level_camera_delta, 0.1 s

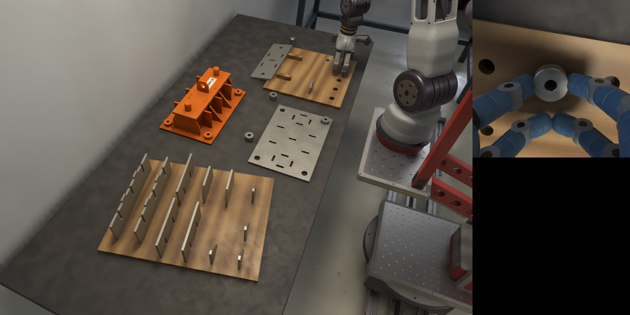R 408 803 1182, 0 100 0, -23 0 -97, 23, tips 18 -20 147, 18 20 147, -18 7 142, -18 -7 143. Base. Camera 840, 0 75 66, 100 0 0

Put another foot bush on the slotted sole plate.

R489473488500495500485t500512496i500485494m500500499r500501499 B500500500
